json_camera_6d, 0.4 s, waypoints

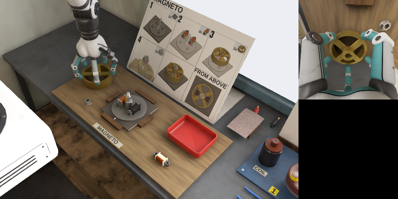R -195 -107 1173, 1 70 71, -99 -8 9, 106, tips 0 -61 147, 59 -19 147, 36 49 147, -37 50 147, -58 -19 147. Camera 817, -1 -70 -71
{"arm": {"position": [-0.195, -0.107, 1.173], "rotation": [-0.120, 0.706, -0.698, -0.993, -0.078, 0.092], "gripper": 0.106, "thumb": [0.000, -0.061, 0.147], "index": [0.059, -0.019, 0.147], "middle": [0.036, 0.049, 0.147], "ring": [-0.037, 0.050, 0.147], "little": [-0.058, -0.019, 0.147]}}

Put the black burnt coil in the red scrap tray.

{"arm": {"position": [-0.195, -0.133, 1.146], "rotation": [-0.100, 0.706, -0.701, -0.995, -0.064, 0.078], "gripper": 0.094, "thumb": [0.000, -0.059, 0.147], "index": [0.046, -0.015, 0.146], "middle": [0.028, 0.039, 0.146], "ring": [-0.029, 0.040, 0.146], "little": [-0.046, -0.015, 0.146]}}
